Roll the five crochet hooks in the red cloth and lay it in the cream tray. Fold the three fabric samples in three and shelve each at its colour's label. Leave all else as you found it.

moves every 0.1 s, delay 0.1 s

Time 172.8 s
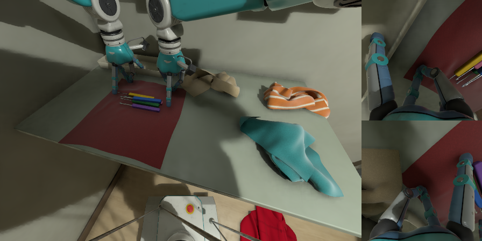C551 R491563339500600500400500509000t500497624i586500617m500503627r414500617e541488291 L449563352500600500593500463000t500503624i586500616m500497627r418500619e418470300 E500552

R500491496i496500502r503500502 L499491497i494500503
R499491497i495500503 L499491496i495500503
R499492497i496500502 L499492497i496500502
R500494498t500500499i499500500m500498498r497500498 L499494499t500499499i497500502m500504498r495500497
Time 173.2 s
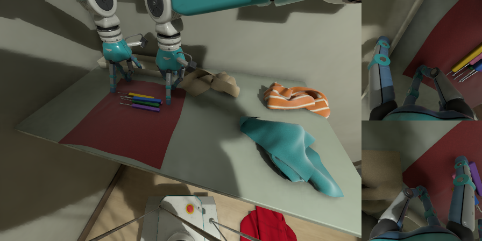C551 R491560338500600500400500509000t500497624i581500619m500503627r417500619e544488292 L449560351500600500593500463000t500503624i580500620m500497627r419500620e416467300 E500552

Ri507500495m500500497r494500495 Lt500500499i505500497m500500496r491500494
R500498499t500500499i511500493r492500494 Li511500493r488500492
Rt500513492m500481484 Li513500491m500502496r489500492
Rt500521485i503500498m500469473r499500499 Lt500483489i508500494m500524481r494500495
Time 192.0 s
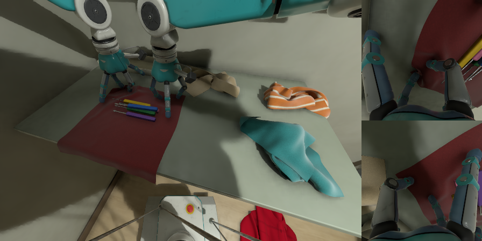C551 R489564329500600500400500495045t500470623i595500610m500529623r404500608e548491292 L448564341500600500584500445025t500521621i593500611m500483619r408500612e411464299 E500552

Rm500501500 Lt500503501
Lm500497501
Rt500501500m500499500 Lt500499501m500499501
Rm500499500 Lt500497499i499500500m500505499
R499499499 Lt500493498i497500502m500511497r502500502
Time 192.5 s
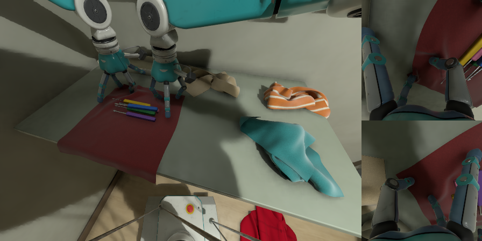C551 R488564329500600500400500495044t500471623i595500610m500529623r404500608e548491292 L448564341500600500584500445042t500528623i596500608m500473623r404500608e411464299 E500552

L501500499t500492497i495500504m500511496r504500504
L501499499t500502501i502500499m500496501r500500501
Lr499500499
Rt500502500m500499500 Lt500505502m500492503r498500498
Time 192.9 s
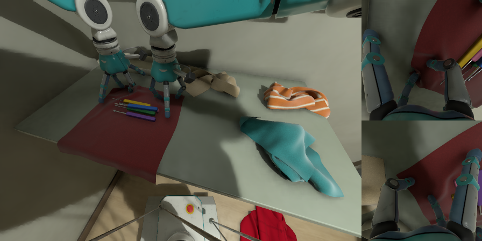C551 R488564329500600500400500495042t500472623i595500610m500528623r404500608e547491292 L449564341500600500584500445031t500524622i594500610m500479621r405500610e411464299 E500552

Rt500505498i501500499m500494498r501500501
Rt500509497i498500501m500488496r505500504
Rt500510496i495500504m500486495
Rt500497501i503500497m500504501r499500499 Lm500498501
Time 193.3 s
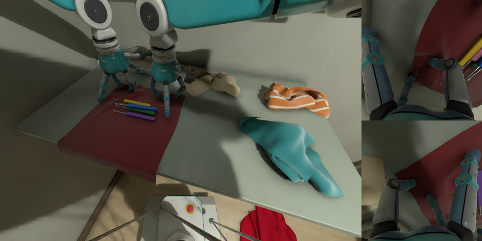C551 R488564329500600500400500495029t500478621i593500611m500521621r406500610e547491292 L449564341500600500584500445039t500527623i596500608m500474623r404500608e411464299 E500552

Rm500508503
hold
hold
Ri503500497
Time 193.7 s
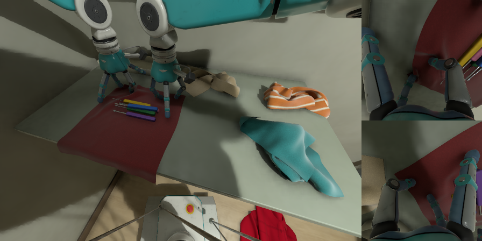C551 R488564329500600500400500495038t500474623i594500610m500525623r404500609e547491292 L449564341500600500584500445039t500527623i596500608m500474623r404500608e411464299 E500552

Ri503500497 Lm500497501
Rm500502501 Lt500496499m500505499
L501500499t500488496i497500503m500517494r503500503
Lt500481492i495500504m500527487r505500504
Lt500483492i495500504m500524487r505500504
Rm500502500 Lt500508503i502500498m500489504r498500498
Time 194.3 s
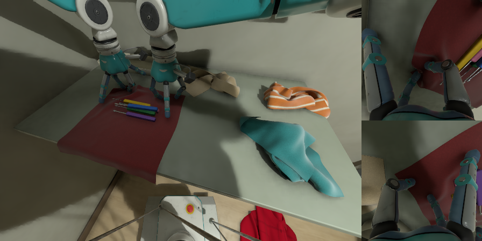C551 R488564329500600500400500495039t500473623i594500611m500526623r404500608e547491292 L449564341500600500584500445008t500513618i593500611m500492616r407500611e411464299 E500552

Lt500512506m500482509r496500497
L500498499t500513507m500480510
Lt500502502i501500499m500497503
Rm500502501 L501499498t500492498i497500503m500513496r503500502
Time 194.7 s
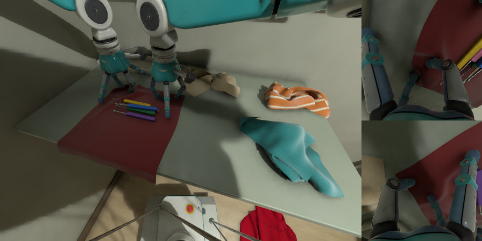C551 R488564329500600500400500495040t500473623i594500611m500527623r404500608e547491292 L449564341500600500584500445029t500521623i596500609m500479622r404500608e411464299 E500552

Lt500485493i495500504m500524489r505500504
Rm500501501 Lt500482490i495500504m500527484r505500504
Lt500504503i502500498m500493504r497500498
L500498499t500506504m500492506
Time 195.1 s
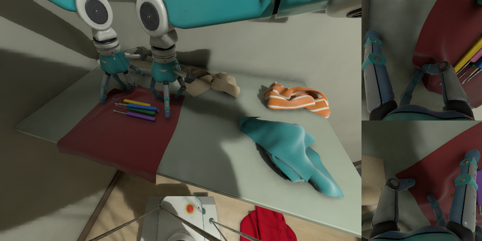C551 R488564329500600500400500495040t500473623i594500611m500527623r404500608e547491292 L449564340500600500584500445000t500509618i591500613m500497616r408500612e411464299 E500552

L501498498t500498500i501500499m500502500r499500500
Lt500487493i495500504m500518489r505500504
Lt500489495i495500504m500516492r505500504
Lt500504504i503500498m500491505r498500498
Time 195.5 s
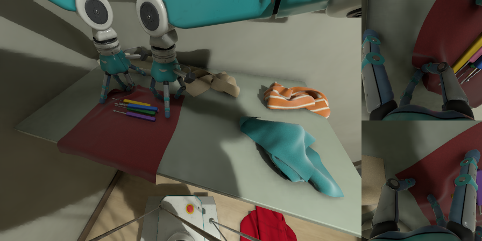C551 R488564329500600500400500495040t500473623i594500611m500527623r404500608e547491292 L449564340500600500584500445000t500509619i592500612m500496618r408500612e411464299 E500552

Lt500506504m500489506
Lt500503502m500495503
L501499499t500492496i499500500m500511494r497500497
Lt500484491i496500504m500523485r501500501
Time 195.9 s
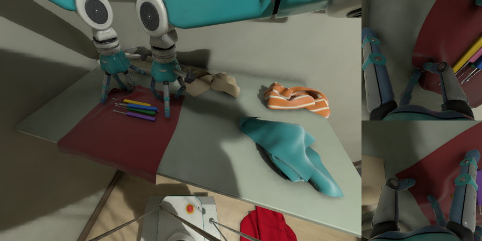C551 R488564329500600500400500495040t500473623i594500611m500527623r404500608e547491292 L449564340500600500584500445009t500512622i596500609m500490622r407500612e411464299 E500552

Lt500483490i493500506m500523483r504500503
Lt500484489i494500505m500523482r504500503
Lt500479484i495500504m500529474r504500503
Lt500479483i496500503m500530473r505500503
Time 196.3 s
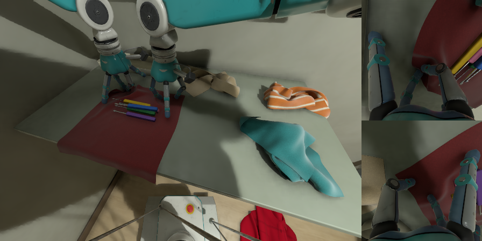C551 R488564329500600500400500495040t500473623i594500611m500527623r404500608e547491292 L450564340500600500584500445000t500507620i589500615m500495620r411500615e412464299 E500552

Rm500501500 Li497500502
Lm500529472
L500498499i498500501r504500503
Lt500478483i498500501r505500503
Li497500502
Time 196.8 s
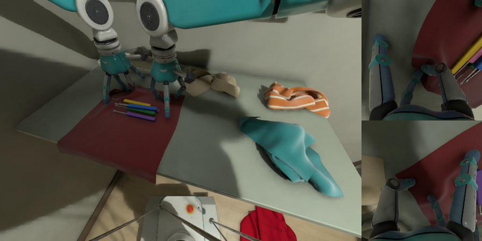C551 R488564329500600500400500495040t500473623i594500611m500527623r404500608e547491292 L450564340500600500584500445000t500507620i585500618m500496619r416500618e412464299 E500552

Li496500502m500529473r501500500
L500497499r500500499
Li498500501r501500500
L500498500i498500501r503500501
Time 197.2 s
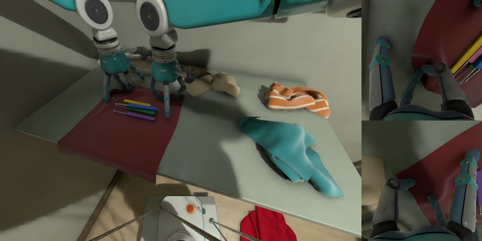C551 R488564329500600500400500495040t500473623i594500611m500527623r404500608e547491292 L450563340500600500584500445000t500507621i580500620m500496619r420500620e411464299 E500552

Li497500501r504500502
hold
hold
R500495500 Li497500501
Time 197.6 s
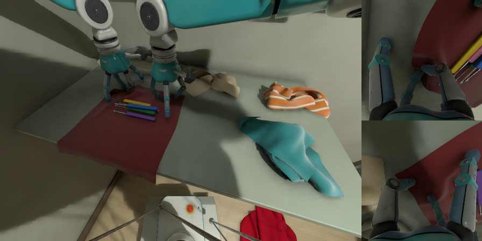C551 R488564329500600500400500495040t500473623i594500611m500527623r404500608e547491292 L450564340500600500584500445000t500507621i578500621m500496619r424500621e411464299 E500552

R500492500t500498500m500503500
R501491499500497500500
R503493498500493500500t500495500m500504500
R505496498500489500500t500494500m500505500
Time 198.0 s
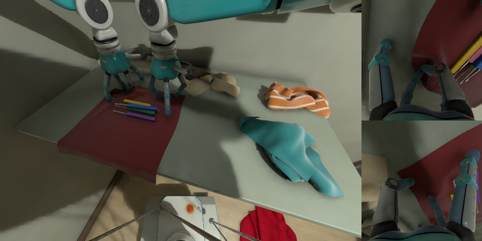C551 R488561329500600500400500492044t500472623i594500611m500529623r404500608e548490292 L450564340500600500584500445000t500507621i575500622m500496619r424500622e411464299 E500552

R507498498500487500500m500504500
R508499498500486500500t500493500m500507500
R508499497500485500500t500496500m500504500e510497504
R507501497500487500500t500493500m500507500
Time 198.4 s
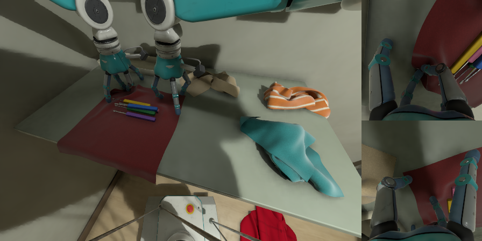C551 R491561329500600500404500472057t500465623i594500611m500535623r404500608e552490293 L450564340500600500584500445000t500507621i575500622m500496619r424500622e411464299 E500552

R505502498500491500500
R503504498500495500500
R501505499t500499500
hold
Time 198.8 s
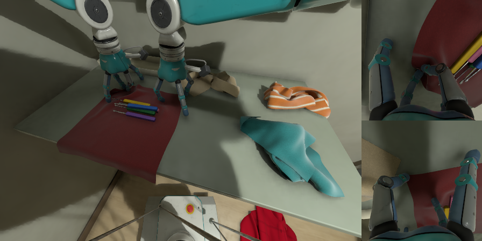C551 R493563328500600500408500461067t500459623i594500611m500540623r404500608e555489294 L450563340500600500584500445000t500507621i575500622m500496619r424500622e411464299 E500552

R500500499
Lt500478482
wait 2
R499499499t500501500i502500498m500498500
Rt500506499i501500499m500490498r501500501
R498498498t500503500i502500498m500497500r499500500
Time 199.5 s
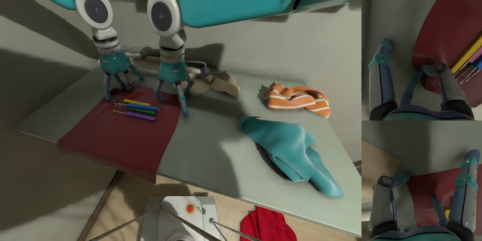C551 R493563328500600500408500461067t500459623i594500611m500540623r404500608e554490294 L450563340500600500584500445000t500507621i575500622m500496619r424500622e411464299 E500552

Rt500507499i502500498m500490498r501500501
R498498499t500516496i500500499m500478493r505500504
R498498499t500502500i503500497m500500501r501500500
R498498498t500506499i503500498m500491499r499500499
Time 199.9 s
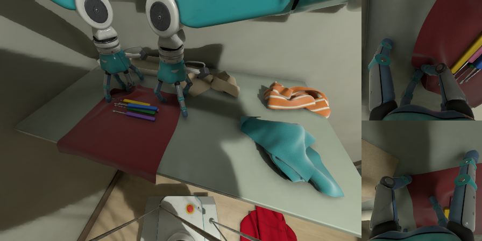C551 R493563328500600500408500461048t500468622i592500612m500529621r406500610e554490294 L450563340500600500584500445000t500507621i575500622m500496619r424500622e411464299 E500552

Rt500495503i505500496m500508504r495500495
R499499499t500499502i503500497r496500497
R498499499t500500502i503500498m500504502r496500496
Rt500503499i501500499m500495499r497500497
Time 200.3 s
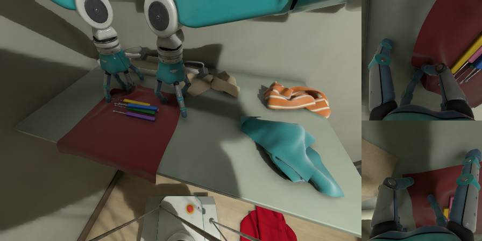C551 R492563328500600500408500461045t500469623i595500610m500528623r407500612e553490294 L450563340500600500584500445000t500507621i575500622m500496619r424500622e411464299 E500552

R499499499t500503500m500498500r497500498
R499499498t500506498m500491497r499500499
Rt500512496i498500502m500484494r504500504
R499499498t500501500i502500498m500499500r501500500
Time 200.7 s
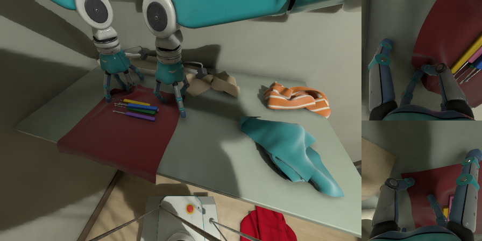C551 R491563327500600500408500461039t500473623i595500610m500526622r403500608e552490293 L450563340500600500584500445000t500507621i575500622m500496619r424500622e411464299 E500552

Rt500508497i500500499m500489496r500500499
R499498499t500496503i503500497m500508504r497500497
hold
Ri503500497
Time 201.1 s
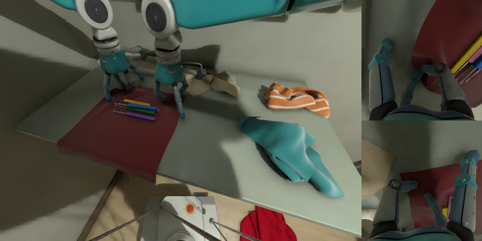C551 R491563327500600500408500461023t500480621i593500612m500516620r406500610e552490293 L450563340500600500584500445000t500507621i575500622m500496619r424500622e411464299 E500552

Ri503500497
Rt500499500i503500497 L500497499
R500495499 L499493498
R500492499t500499500m500501500 L498488497
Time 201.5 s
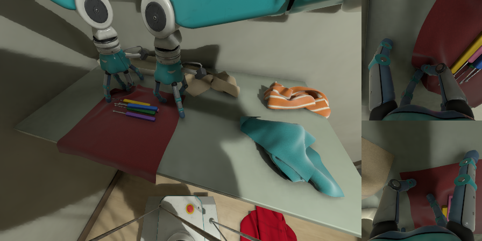C551 R491563327500600500408500461035t500476623i593500612m500524623r404500609e552490293 L450563340500600500584500445000t500507621i575500622m500496619r424500622e411463299 E500552

R500491500 L497486497
R500492500500502500500t500496500m500504500 L496486497
R500493501500506500500t500493500m500507500 L495488496
R500495501500510500500t500497500m500503500 L495488495
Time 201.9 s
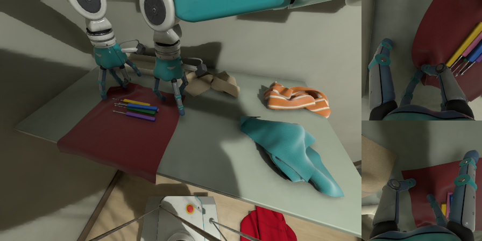C551 R491560327500600500407500463038t500474623i593500612m500525623r404500609e553489294 L448558339500600500584500446000t500507621i575500622m500496619r424500622e409459298 E500552

R501496502500513500500t500491500m500510500 L494489494
R501497502500515500500t500489500m500511500 L495490494
R500498501500510500500
R500499500 L499497499
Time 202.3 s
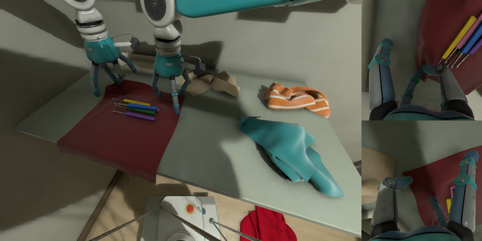C551 R491559328500600500402500480056t500465623i593500612m500534624r404500609e553488294 L446554337500600500584500446000t500507621i575500622m500496619r424500622e405455297 E500552

hold
hold
hold
R500498500500501500500m500501500
R497499502500506500500t500497500m500504500
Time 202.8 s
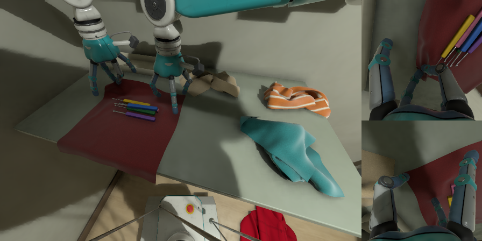C551 R491559329500600500401500483067t500459623i593500612m500540623r404500609e553489294 L446554337500600500584500445000t500507621i575500622m500496619r424500622e405455297 E500552

R495499505501512500500t500496500
R494500506501514500500t500495500m500506500
R494501506500514500500t500496500
R496503503500509500500
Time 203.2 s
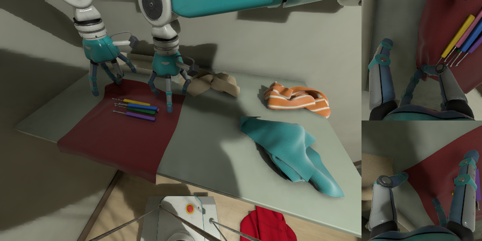C551 R489560331500600500400500498074t500456623i593500612m500544623r404500609e549489293 L446554337500600500584500445000t500507621i575500622m500496619r424500622e405455297 E500552

R498506500
R500508499
R500507499500500500500
R500504499
